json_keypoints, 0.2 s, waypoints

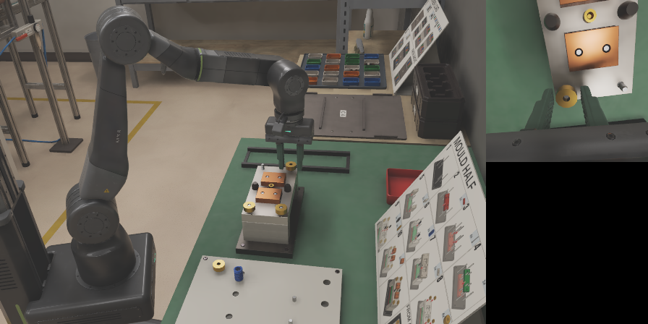R 555 33 99, 1 0 -100, -92 38 -1, 34. Camera 349 -964 742, 7 85 -53, 99 -13 -7
{"arm": {"points": [554.4, 33.1, 219.2, 580.1, 22.7, 99.3, 530.0, 43.5, 99.0]}}

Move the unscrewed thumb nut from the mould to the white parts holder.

{"arm": {"points": [554.9, 33.4, 218.3, 563.2, 26.7, 98.3, 547.7, 39.7, 98.2]}}
